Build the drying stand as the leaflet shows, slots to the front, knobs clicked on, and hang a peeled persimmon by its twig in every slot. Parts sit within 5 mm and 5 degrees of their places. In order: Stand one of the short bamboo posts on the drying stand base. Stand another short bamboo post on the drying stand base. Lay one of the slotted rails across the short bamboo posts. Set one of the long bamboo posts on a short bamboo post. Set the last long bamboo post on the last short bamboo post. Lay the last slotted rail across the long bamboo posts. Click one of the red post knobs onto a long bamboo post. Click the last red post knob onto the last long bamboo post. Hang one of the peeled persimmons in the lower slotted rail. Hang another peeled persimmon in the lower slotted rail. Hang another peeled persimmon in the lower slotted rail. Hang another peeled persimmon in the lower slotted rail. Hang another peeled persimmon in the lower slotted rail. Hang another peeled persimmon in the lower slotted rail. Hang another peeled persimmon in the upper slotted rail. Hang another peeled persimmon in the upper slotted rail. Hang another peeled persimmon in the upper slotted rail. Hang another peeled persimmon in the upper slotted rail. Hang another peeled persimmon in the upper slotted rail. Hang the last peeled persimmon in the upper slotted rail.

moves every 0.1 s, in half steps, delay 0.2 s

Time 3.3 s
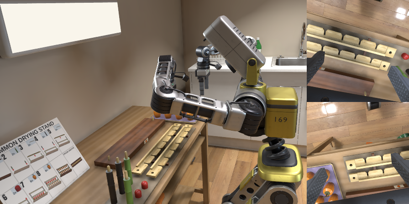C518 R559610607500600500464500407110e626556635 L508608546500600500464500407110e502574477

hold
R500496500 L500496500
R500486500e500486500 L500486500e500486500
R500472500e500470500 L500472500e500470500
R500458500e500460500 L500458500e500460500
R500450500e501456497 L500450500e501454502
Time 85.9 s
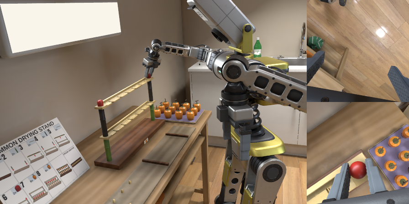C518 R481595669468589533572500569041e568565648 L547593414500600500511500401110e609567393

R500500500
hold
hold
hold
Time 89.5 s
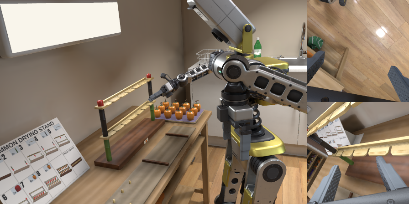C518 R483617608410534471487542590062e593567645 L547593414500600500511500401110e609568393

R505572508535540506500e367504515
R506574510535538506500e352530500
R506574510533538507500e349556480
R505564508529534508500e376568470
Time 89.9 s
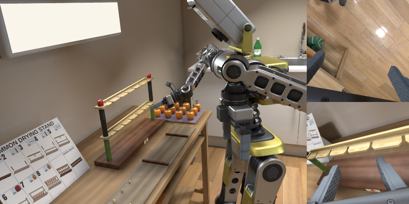C518 R484629608406533500508522597062e574564648 L547593414500600500511500401110e609567393

R505552504523528506500e417570468
R503532505515518505500
R501514502506508501500
hold
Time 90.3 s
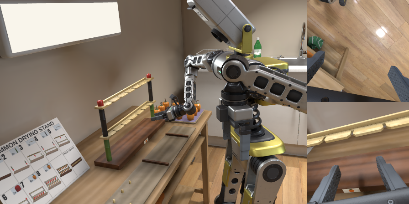C518 R485644610408525531532501595062e546580641 L546593414500600500511500401110e609567393

hold
hold
B499500496
B498500487
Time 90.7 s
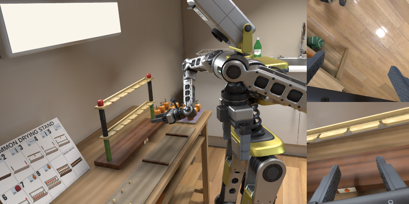C518 R485645610409524533534500594062e546580641 L547593414500600500511500401110e609567393

B497500474
R502500503 L498500501 B496500461
B494500449
B492500440
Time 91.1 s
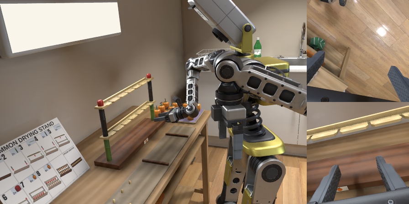C518 R493645617411524539540500591062e556580644 L540593417500600500504500400110e601567392

B491501433
B491501428
R500500500 L498500501 B491501425
R501500502 B491501424
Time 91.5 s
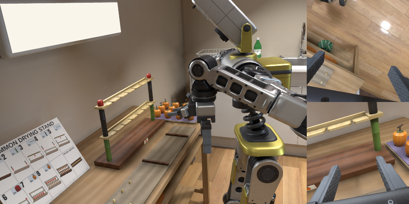C518 R515645633419524553555500583062e577580648 L527593427500600500487500401110e585567391

B491501426
B492500431
B493500438
L500500500 B493500446
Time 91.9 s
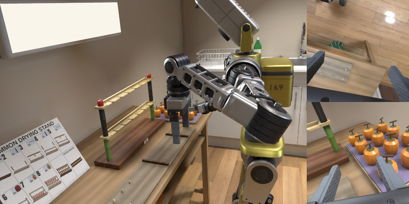C518 R550645648435524572574500567062e618580646 L510593446500600500462500407110e555567398

R499500498 B494500456
R499500498 L501500497 B496500468
R497500499 B498500481
L499500498 B501500493
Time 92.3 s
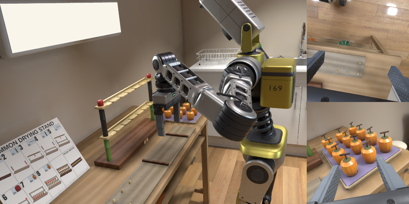C518 R569645652445524580582500557062e635580642 L504593457500600500451500413110e543567403

R497500499 B512500500
B527500501
B542500500
L495502503 B551500499
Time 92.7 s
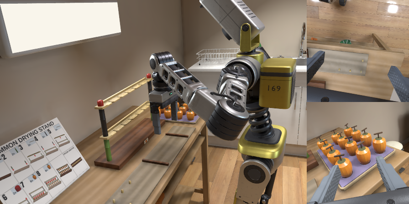C518 R568645655446524581583500555062e634580644 L499593461500600500449500414110e536567407

B553500499
B549500499
B538500500
B523500500
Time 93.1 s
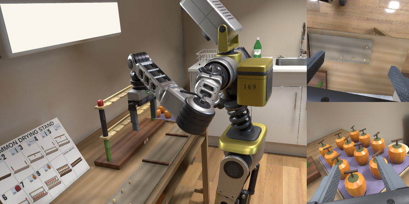C518 R550645665447524581584500555062e620580652 L481593472500600500449500414110e521567416

hold
hold
hold
hold
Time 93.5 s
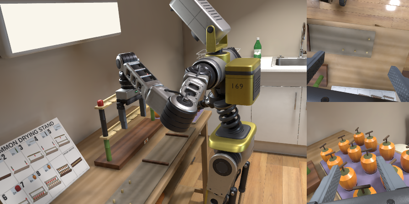C518 R543645670447524581584500555062e610580658 L474593476500600500449500414110e511567422

hold
hold
hold
R499532498500504500496
R496562498500506500500
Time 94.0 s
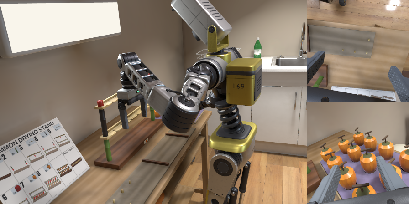C518 R544645669447524581584500555062e611580658 L475593476500600500449500414110e511567421

R495572496500506500500
R498566497
R501560497500502500500
R499550498500502500500
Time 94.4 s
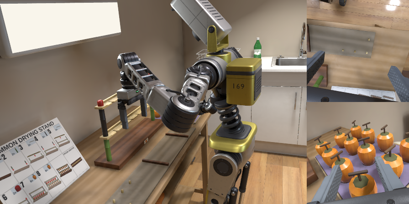C518 R543656669449524583585500552058e604588657 L474593476500600500449500414110e511567421

R500530500
R500510500
hold
hold
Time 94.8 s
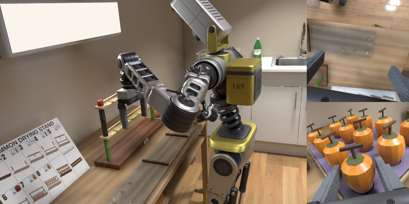C518 R543666669450524583586500551058e598595655 L474593476500600500449500414110e511567421

R500500500500500500497
hold
hold
R500500500500500500497
hold
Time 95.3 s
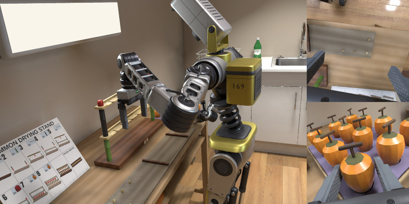C518 R543666669450524583586500551055e598595655 L474593476500600500449500414110e511567421

R500500500500500500497
hold
R500500500500500500497
R500500500500500500497
hold
R499496498500500500497
R495478496500498500500
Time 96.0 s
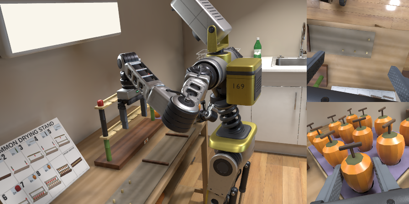C518 R543666669450524583586500551050e598595655 L474593476500600500449500414110e511567421

R485460491500496500500e505474511
R462460477500488500497
R439472461500480500500
R420478449500474500500
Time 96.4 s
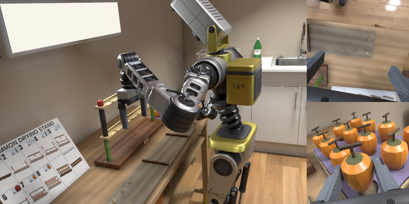C518 R539660666447524581584500555049e599591657 L474593476500600500449500414110e511567421

R410476446500472500500
R405474452500474500500e456500502
R401476461501476502500e452496503
R398476471501472502500e456490502
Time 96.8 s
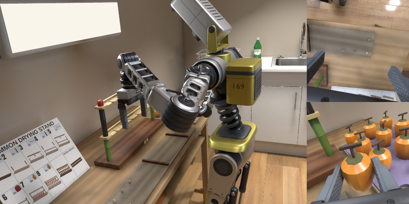C518 R523655656434525571573500568049e594592657 L474593476500600500449500414110e511567421

R397476476500468500500e463482505
R397476481500466500500e466480506
R402476485500468500500e464480504
R417480489500474500500
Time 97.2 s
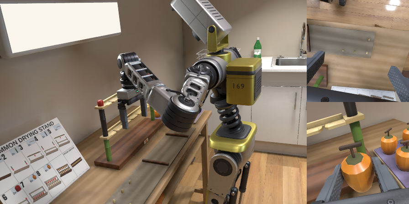C518 R498650650418524553554500584049e582589658 L474593476500600500449500414110e511568421

R437486495500482500500
R467492497500490500500
R490496499
hold
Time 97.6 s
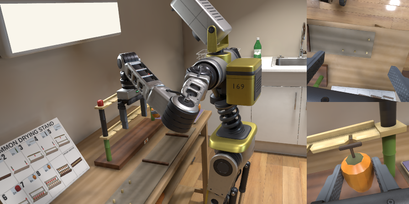C518 R484646648412524540542500591049e577586658 L474593476500600500449500414110e511568421

hold
hold
hold
R503500501
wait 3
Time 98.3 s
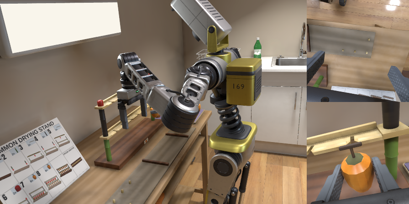C518 R484646648412524540541500591049e577586658 L474593476500600500449500414110e511568421

R483502506
R466504514
R460502516
R466500514
R473500513
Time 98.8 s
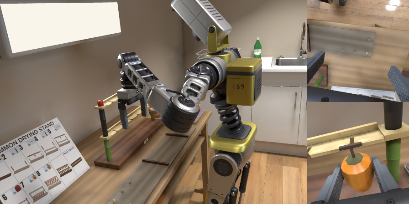C518 R479647650412524540541500591049e574587657 L474593476500600500449500414110e511568421

R478502510
R484504505
R494506502
R500506500
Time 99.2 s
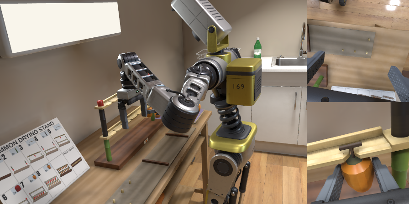C518 R474648652412524540541500591049e571588656 L474593476500600500449500414110e511568421

hold
hold
R500500500500500500513
hold
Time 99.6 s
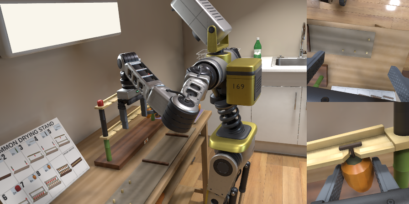C518 R473648653412524540541500591049e570588656 L474593476500600500449500414110e511568421

hold
hold
R506500498
R532494487e517490508
R561490477
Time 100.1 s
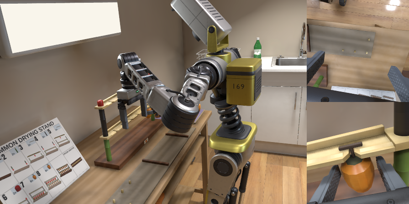C518 R473648653412524540541500591062e570588656 L474593476500600500449500414110e511568421

R579482490500506500500
R586478511500512500500
R592474536500516500500
R596472553500520500500
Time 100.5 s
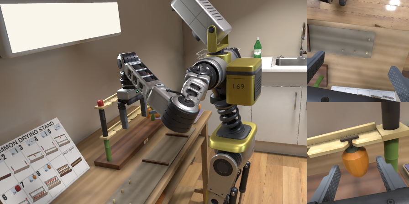C518 R485646650412524542543500590062e578586658 L474593476500600500449500414110e511568421

R598476560500524500500e578468507
R597484561500524500500e575470502
R597494561500522500500e571476495
R599506562500522500500
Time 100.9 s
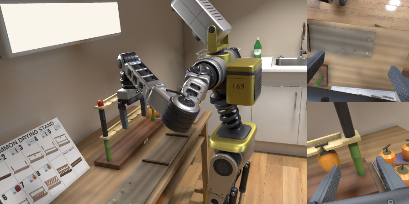C518 R508640661421525556557500582062e599579660 L474593476500600500449500414110e511567421

R599516562501526502500
R598524560501528502500
R597530559500526500500
R593534556500524500500
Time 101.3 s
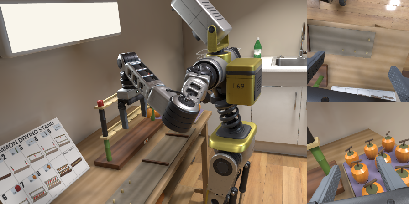C518 R530642675432524569571500570062e612576658 L474593476500600500449500414110e511567421

R579532549500520500500
R562526536500516500500
R534514519
R510506505
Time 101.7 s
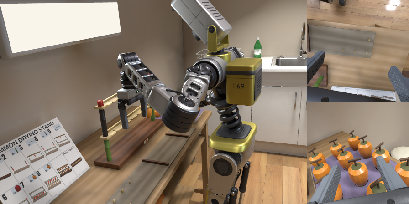C518 R546648685443524578581500559062e616575657 L474593476500600500449500414110e511567421

R500502500
hold
hold
hold
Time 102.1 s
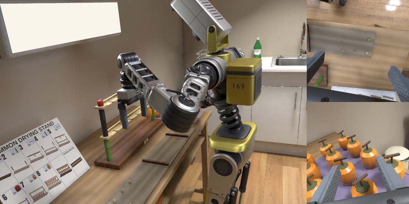C518 R551650687446524580583500556062e616575657 L474593476500600500449500414110e511567421

hold
R497498499
hold
R500500500
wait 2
R499502498500492500497
R499502498500482500500
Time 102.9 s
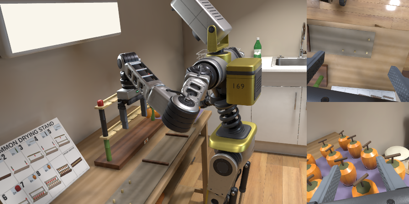C518 R551650687446524580583500556062e616575657 L474593476500600500449500414110e511567421

R500502500500476500500
R499502498500474500500
R498504497500474500500
R498504497500474500500
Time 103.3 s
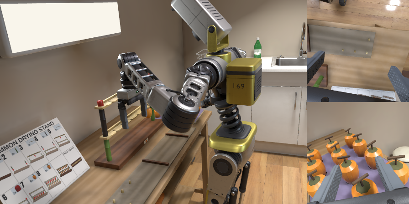C518 R550650687435524572575500567059e619574656 L474593476500600500449500414110e511567421

R498504497500474500500
R499504498500474500500
R498504497500474500500
R500504496500474500500
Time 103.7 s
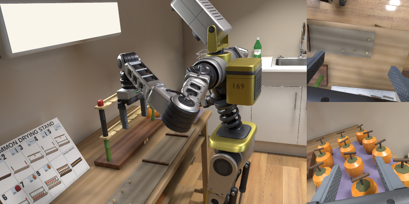C518 R550651686421524556558500581059e622572655 L474593476500600500449500414110e511567421

R500504496500474500500
R500504496500474500500
R500504496500474500500
R500510496500476500500
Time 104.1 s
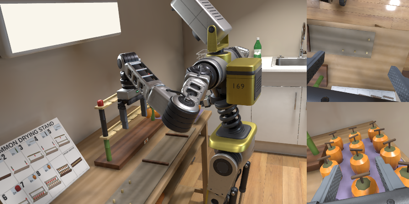C518 R550652685412524542543500590059e622571655 L474593476500600500449500414110e511567421

R502532499500484500500
R503556501500492500500
R501562502
R501552502
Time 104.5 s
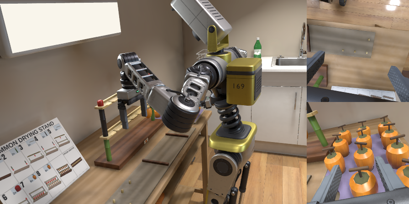C518 R550659685407524528529500596059e617577656 L474593476500600500449500414110e511567421

R500530500
hold
hold
hold
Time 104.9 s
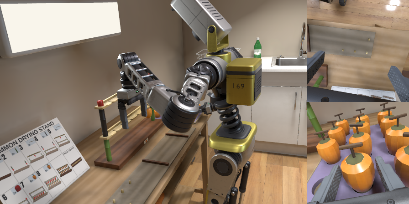C518 R550666685407524528529500596059e612583657 L474593476500600500449500414110e511567421

hold
hold
R501500502
hold
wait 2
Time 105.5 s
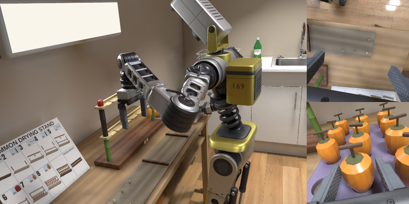C518 R550666685407524528529500596059e612583657 L474593476500600500449500414110e511567421

R502500499500500500497
hold
R501500502500500500497
hold
R500500500500500500497
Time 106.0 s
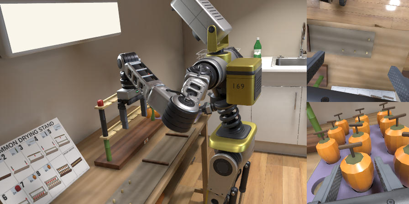C518 R550666685407524528529500596053e612583657 L474593476500600500449500414110e511567421

hold
R500500500500500500497
hold
R498488497500500500497
R494468490
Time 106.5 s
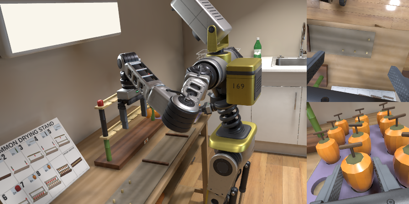C518 R550666685407524528529500596050e612583657 L474593476500600500449500414110e511567421

R480460472500500500497
R463472446
R451484424500500500497
R444486413
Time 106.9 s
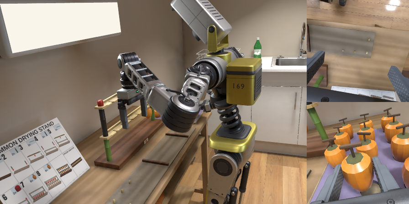C518 R547660681407524528529500596049e616578656 L474593476500600500449500414110e511567421

R440486408
R439486406
R439488406500502500500
R439488406
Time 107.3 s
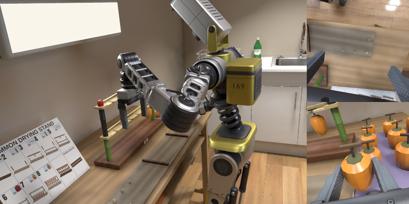C518 R535657662407524529530500596049e616578657 L474593476500600500449500414110e511567421

R439488406e452538503
R438486407e443542501
R436486408e437548495
R436486408e433552488
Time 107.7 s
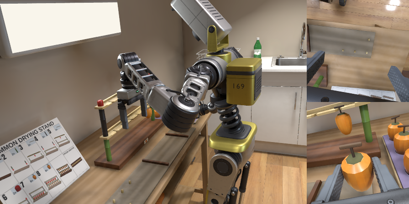C518 R522655641408525530531500595049e608585657 L474593476500600500449500414110e511567421

R434488409e427554483
R433488410e422556474
R432486413e419554467
R429486415500502500500e417550460
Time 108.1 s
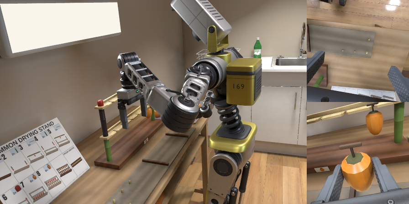C518 R507652622408524530531500595049e593596655 L474593476500600500449500414110e511568421

R427488416e416548452
R425486417e418542446
R425486420e418534443
R423486421e421528437
